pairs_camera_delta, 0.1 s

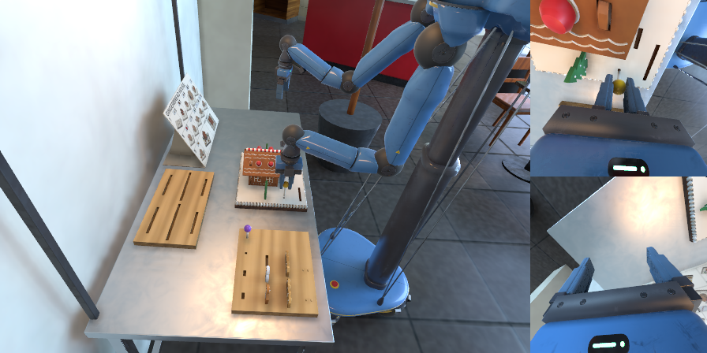R 84 -412 1470, -7 76 65, -33 59 -73, 94. L 79 32 1157, -7 76 65, 100 5 4, 23. Base. Camera 872, 7 -76 -65

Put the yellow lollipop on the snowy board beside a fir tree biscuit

R: position x=+0 y=+0 z=+0 | L: position x=+0 y=+1 z=+1 rotation rx=+0.0 ry=+0.0 rz=+0.1 grip=-23 | base forward=+0 left=+0 turn_left=+0.0
